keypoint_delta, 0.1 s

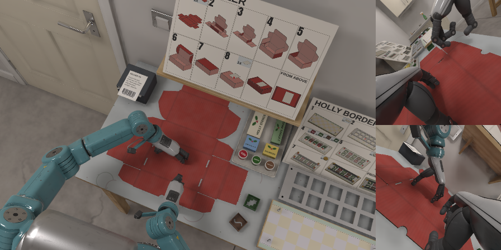R -40 1372 320, 8 97 21, 36 -23 91, 28, tips 16 17 107, 16 76 107, 6 44 75. L -63 1405 465, 2 100 0, -94 1 33, 88, tips 15 5 124, 21 -98 126, 4 -98 125. Base. Camera 2281, 0 92 39, 100 0 0

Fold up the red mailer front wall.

R498522495502499504498501496t500500500i500500500m500500500 L498506500500500500500500500t501500500i500501500m500499500
